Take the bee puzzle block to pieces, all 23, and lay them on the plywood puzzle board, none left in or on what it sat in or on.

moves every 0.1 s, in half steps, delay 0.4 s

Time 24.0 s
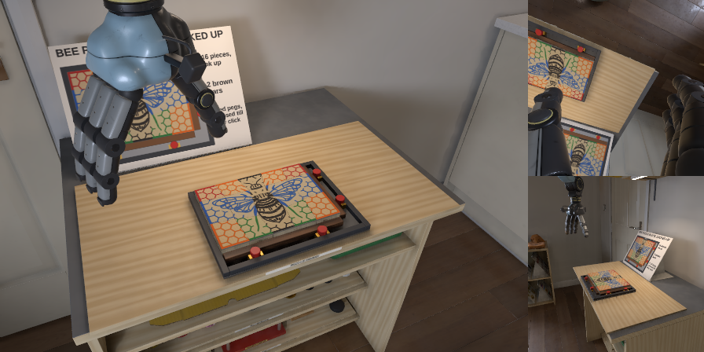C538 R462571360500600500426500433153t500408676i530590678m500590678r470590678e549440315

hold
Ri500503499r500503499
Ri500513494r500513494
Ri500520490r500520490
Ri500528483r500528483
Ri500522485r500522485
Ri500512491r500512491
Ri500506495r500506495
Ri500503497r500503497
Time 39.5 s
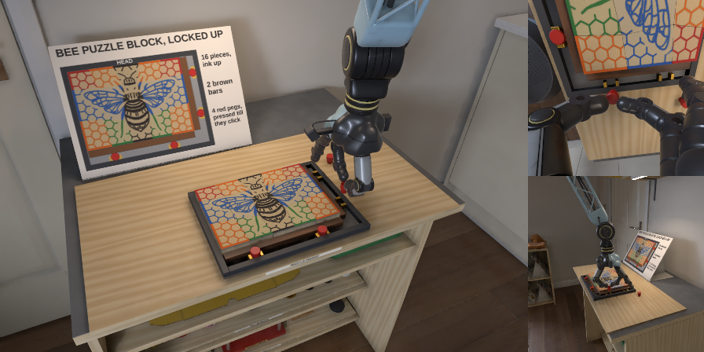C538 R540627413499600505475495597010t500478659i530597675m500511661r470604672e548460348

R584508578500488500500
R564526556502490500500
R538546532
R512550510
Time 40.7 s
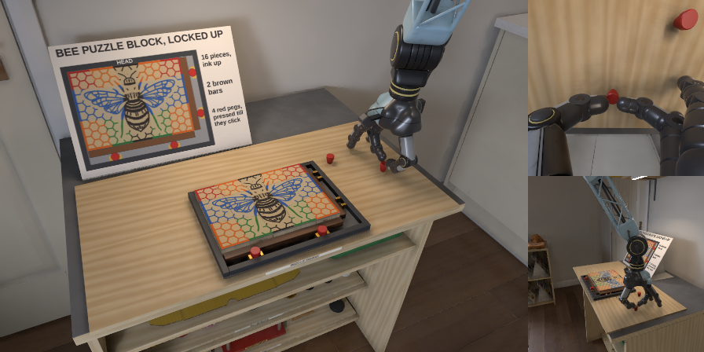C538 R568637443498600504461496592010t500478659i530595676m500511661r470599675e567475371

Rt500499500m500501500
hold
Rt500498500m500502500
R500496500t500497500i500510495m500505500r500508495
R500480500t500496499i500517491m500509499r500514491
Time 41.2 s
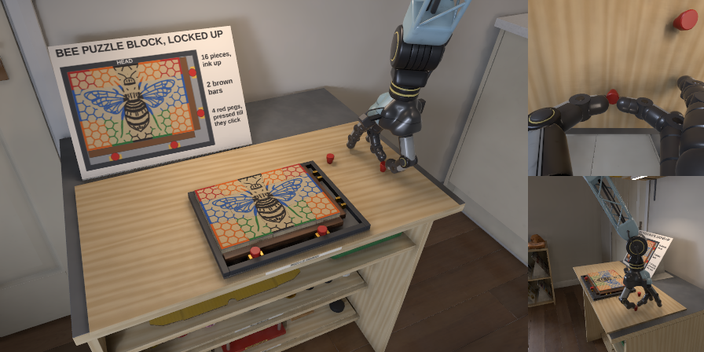C538 R568636443498600504461495592010t500478659i530595676m500511661r470599675e567474371

R496462496500504500500t500493499i500517490m500511499r500519487
R480456476500520500500i500516489m500510499r500516489
R460464450500540500500i500514490r500512491
R442480428500558500500t500499500i500511492r500507494
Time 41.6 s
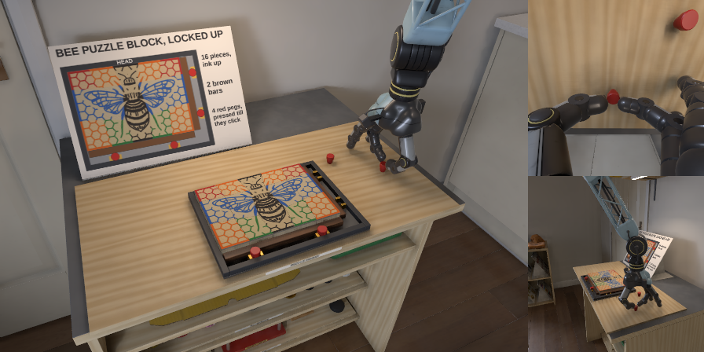C538 R568636443498600504461495592014t500476659i530597675m500513661r470600674e567474371

R436494416500568500500t500501500i500506495
R432504412498572500500t500502500i500502498r500502498e408486440
R428504412498572500500i500502498r500504496e404492436
R428500414498572500500
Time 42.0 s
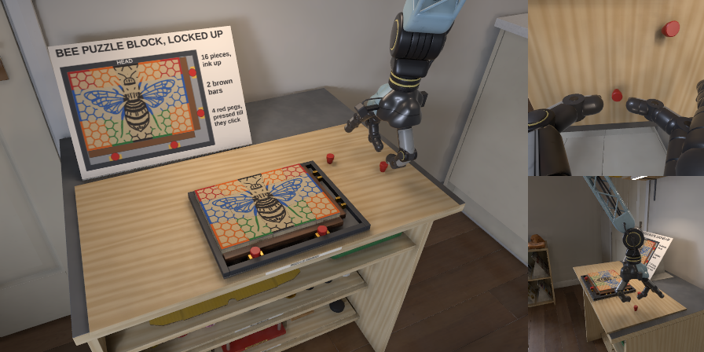C538 R564629438498600505473495596031t500470658i530618662m500525660r470621660e563468365

R430500412500572500500r500504496
R430502410500572500500r500504496
R428504408498572498500
R430502410498572498500
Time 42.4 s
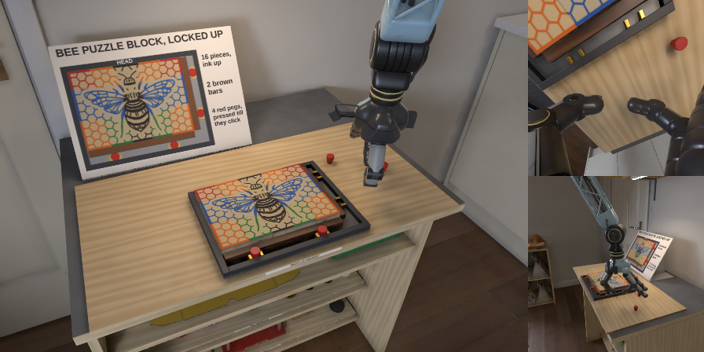C538 R551629421500600505522495597031t500472658i530622660m500526660r470622660e546464352

R436504416498568500500
R448518434500554500500
R464536452500538500500
R482542476498520500500
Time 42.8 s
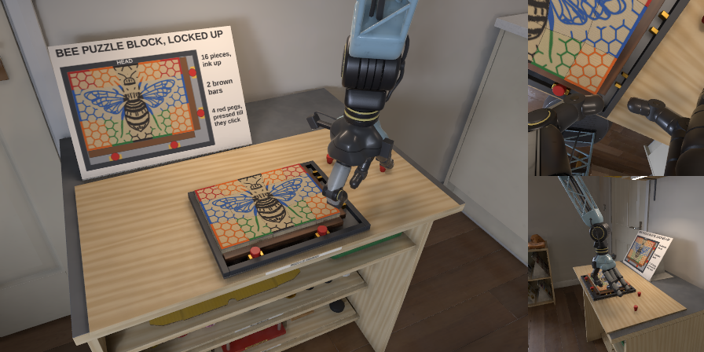C538 R537629403502600504567495574031t500472658i530623659m500526660r470622660e529463337

R494534490
R500518498
hold
hold
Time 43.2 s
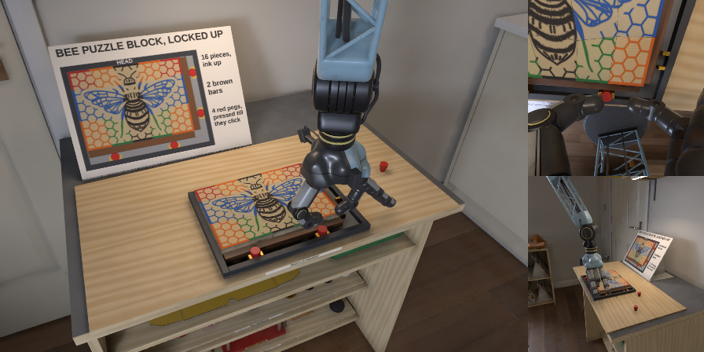C538 R527632389504600503590495542031t500472658i530623659m500526660r470622660e517466325

hold
hold
R500496500
R500494500
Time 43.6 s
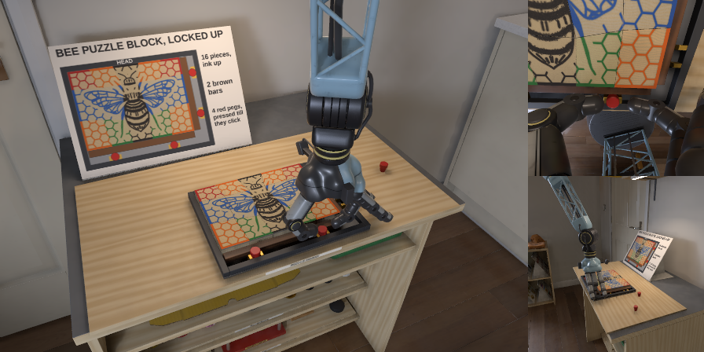C538 R526637387504600502592496539031t500472658i530623659m500526660r470622660e516469327

R500494500
hold
hold
hold
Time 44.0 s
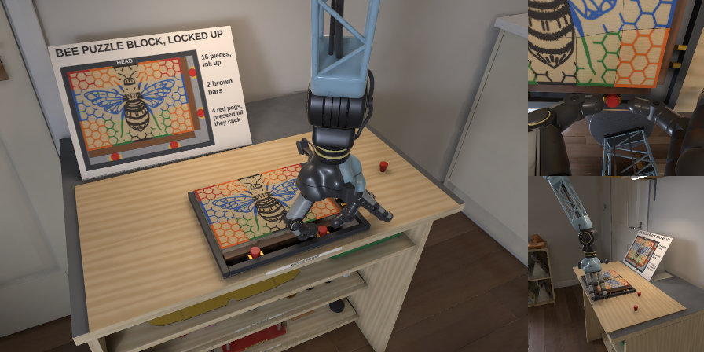C538 R526636388504600502592496540031t500472658i530623659m500526660r470622660e516468327

Rt500503500i500502498m500496500r500503497
Rt500505500m500495500
Rm500495500
Rt500504500m500495500
Rt500503500m500495500
Rt500503500m500495500
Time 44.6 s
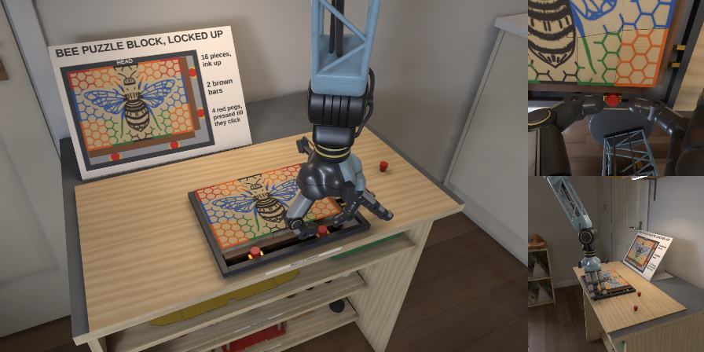C538 R526636387504600502592496540030t500472658i530623659m500525660r470622660e516468327

Rt500498500m500495500
Rm500495500
Rm500495500
Rm500495500
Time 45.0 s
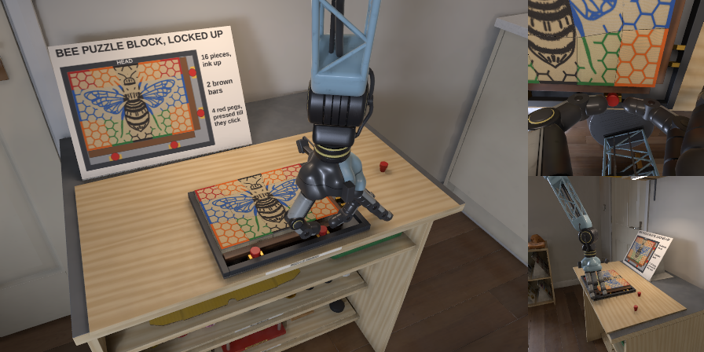C538 R526636387504600502592496540019t500477658i530622660m500519660r470621660e516468327

Rm500495500
Rt500503499m500499499
Rt500506498i500501499m500494496r500502498
Rt500511495i500498502m500487491r500499501
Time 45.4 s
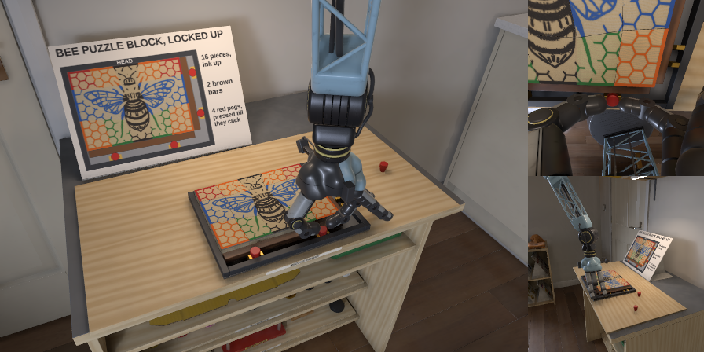C538 R526636388504600502592496540014t500476658i530622660m500513660r470621660e516468327

Rt500515493i500495504m500479486r500496504
Rt500515492i500492506m500477484r500493505
Rt500516492i500492506m500476484r500492506
Ri500495504m500475483r500492506
Ri500498501r500492505
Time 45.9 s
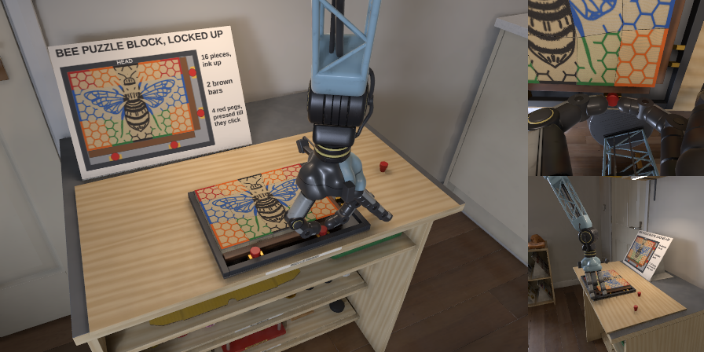C538 R526636388504600502592496540011t500477658i530620661m500512661r470619662e516468327

Rt500516491r500494504
hold
R500498502i500496502r500496502
R502490502i500494503r500497501
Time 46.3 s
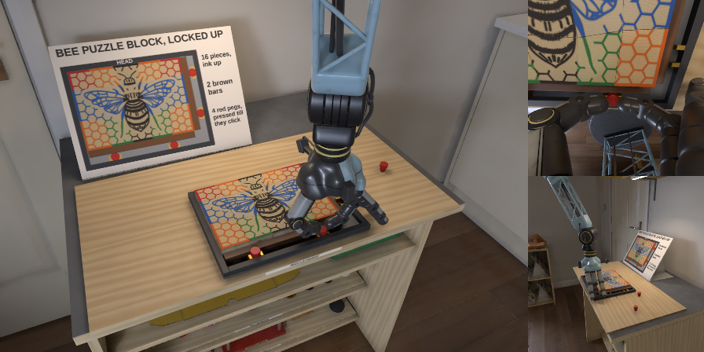C538 R526636387504600502592496540011t500478658i530609670m500512661r470611668e516468327

R502478500
R502462500i500494503r500496502
R504452502i500494503r500494503
R514458512e508480478
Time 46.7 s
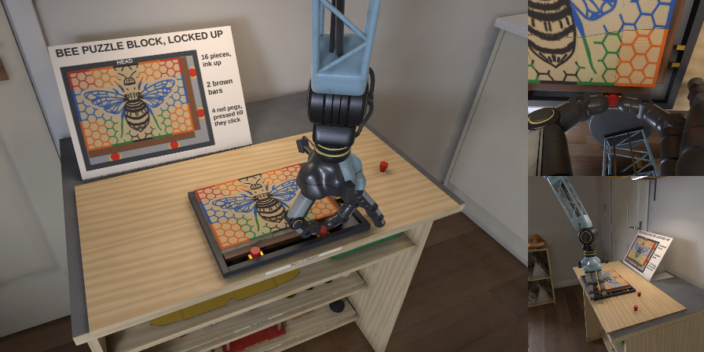C538 R526636388504600502592496540011t500478659i530606671m500512661r470604672e516468327

R528472526i500495502r500496502
R550486550
R572496566r500497501
R584502578
